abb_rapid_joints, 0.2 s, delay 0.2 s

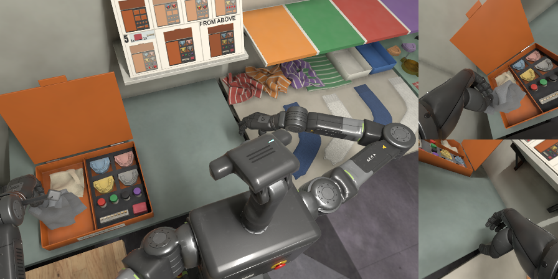R joints 104 79 -104 136 -105 44 -162, 374 -204 930, 8 7 -99, 72 69 11, 45, tips 15 17 125, 21 77 125, 4 77 125, -13 78 122, -28 79 109. L joints 63 124 -48 117 111 -58 2, 296 510 1071, 0 0 -100, -100 -3 0, 0, tips 15 -42 121, 20 -57 124, 4 -54 124, -12 -52 122, -28 -54 109. Torso joints 251. Base. Camera -114 215 1901, 46 -23 -86, -34 -94 7
T_ROB_R: MoveAbsJ [104.2,79.4,-104.3,135.9,-104.6,43.6,-161.6], vmax, fine, tool0;
T_ROB_R: g_MoveTo 45.3;
T_ROB_R: Set_thumb [14.7,16.9,124.7];
T_ROB_R: Set_index [20.7,77.3,125.3];
T_ROB_R: Set_middle [3.8,77.1,125.5];
T_ROB_R: Set_ring [-12.7,77.9,121.7];
T_ROB_R: Set_little [-27.5,79.3,108.8];
T_ROB_L: MoveAbsJ [62.8,124.5,-47.7,116.8,111.0,-58.2,1.8], vmax, fine, tool0;
T_ROB_L: g_MoveTo 0.0;
T_ROB_L: Set_thumb [15.3,-42.3,121.5];
T_ROB_L: Set_index [20.2,-56.8,124.5];
T_ROB_L: Set_middle [3.5,-54.4,123.9];
T_ROB_L: Set_ring [-12.5,-52.1,122.0];
T_ROB_L: Set_little [-27.7,-53.8,109.4];
Set_torso [250.8];
Set_base [0.0,0.0,0.0];

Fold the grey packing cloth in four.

T_ROB_R: MoveAbsJ [103.8,79.8,-104.6,135.8,-104.8,43.2,-162.2], vmax, fine, tool0;
T_ROB_R: g_MoveTo 45.1;
T_ROB_R: Set_thumb [14.8,16.6,124.7];
T_ROB_R: Set_index [20.7,77.3,125.2];
T_ROB_R: Set_middle [3.8,77.1,125.4];
T_ROB_R: Set_ring [-12.7,78.0,121.7];
T_ROB_R: Set_little [-27.5,79.4,108.8];
T_ROB_L: MoveAbsJ [62.2,123.7,-38.8,116.4,115.3,-65.0,2.0], vmax, fine, tool0;
T_ROB_L: Set_thumb [17.2,-52.0,117.5];
T_ROB_L: Set_index [20.5,-49.7,122.2];
T_ROB_L: Set_middle [3.8,-51.8,122.8];
T_ROB_L: Set_little [-27.6,-53.8,109.4];
Set_base [0.1,0.0,0.0];
